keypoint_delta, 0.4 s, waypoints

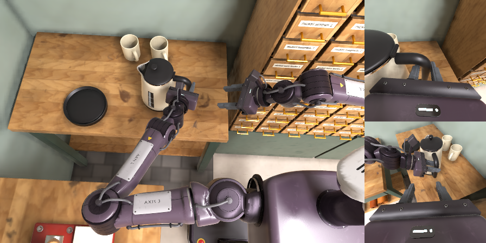R 168 788 403, -71 65 27, 35 -1 93, 56. L 54 901 513, 27 44 86, 96 -3 -29, 26. Camera 1048, 3 93 37, 100 -3 0

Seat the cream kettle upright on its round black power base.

R500500500 L503468500470503510520499494
